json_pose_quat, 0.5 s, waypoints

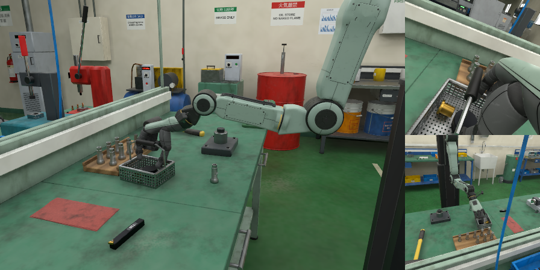R 670 102 879, 24 24 -94, 96 -20 19, 36, tips 20 18 148, 19 94 150, 8 52 85, -13 50 74. Camera 256 888 1235, 27 -91 -30, -96 -28 0
{"arm": {"position": [0.670, 0.102, 0.879], "rotation": [0.016, -0.757, -0.632, -0.169], "gripper": 0.036, "thumb": [0.020, 0.018, 0.148], "index": [0.019, 0.094, 0.150], "middle": [0.008, 0.052, 0.085], "ring": [-0.013, 0.050, 0.074]}}

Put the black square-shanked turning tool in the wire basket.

{"arm": {"position": [0.665, 0.046, 0.954], "rotation": [-0.019, -0.766, -0.629, -0.130], "gripper": 0.035, "thumb": [0.019, 0.018, 0.148], "index": [0.019, 0.093, 0.150], "middle": [0.007, 0.053, 0.089], "ring": [-0.013, 0.048, 0.079]}}
